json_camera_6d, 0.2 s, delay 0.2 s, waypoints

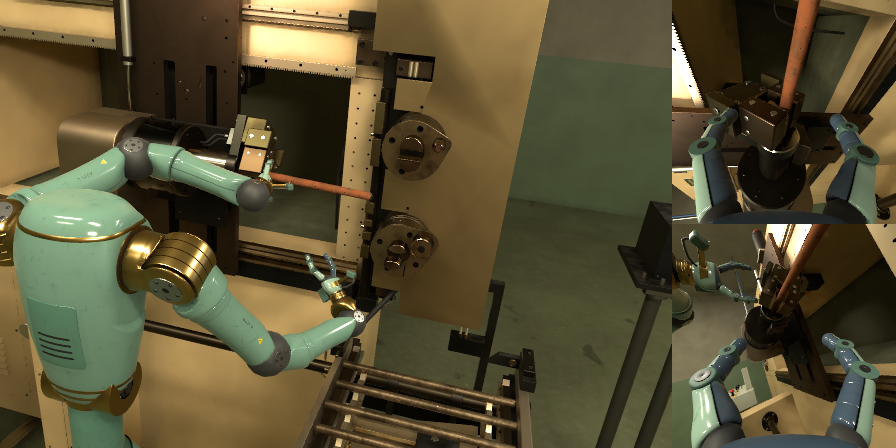R -44 78 1332, -45 -84 31, 56 0 83, 60, tips 0 -36 96, 0 36 96. L -152 -102 1320, 10 -26 96, -4 96 26, 75, tips 0 43 96, 0 -42 97. Camera 1754, 8 -92 -38
{"right": {"position": [-0.044, 0.078, 1.332], "rotation": [0.692, -0.549, -0.468, 0.561, 0.002, 0.828], "gripper": 0.060, "thumb": [0.000, -0.036, 0.096], "index": [0.000, 0.036, 0.096]}, "left": {"position": [-0.152, -0.102, 1.320], "rotation": [0.994, 0.063, -0.085, -0.038, 0.965, 0.261], "gripper": 0.075, "thumb": [0.000, 0.043, 0.096], "index": [0.000, -0.042, 0.097]}}

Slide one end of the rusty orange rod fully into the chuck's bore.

{"right": {"position": [-0.043, 0.079, 1.332], "rotation": [0.688, -0.556, -0.467, 0.563, 0.003, 0.826], "gripper": 0.060, "thumb": [0.000, -0.035, 0.096], "index": [0.000, 0.036, 0.096]}, "left": {"position": [-0.150, -0.102, 1.320], "rotation": [0.994, 0.064, -0.084, -0.040, 0.965, 0.261], "gripper": 0.075, "thumb": [0.000, 0.043, 0.096], "index": [0.000, -0.042, 0.097]}}
